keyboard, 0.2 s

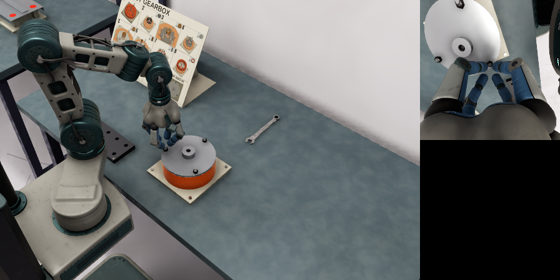R -134 984 948, 0 100 0, -93 0 37, 20, tips 0 -19 157, 19 0 158, 0 19 157, -19 0 157. Base. Camera 1966, 0 72 69, 100 0 0

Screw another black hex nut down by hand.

> a1 f2 s1 q3 x1 index -1 0 0
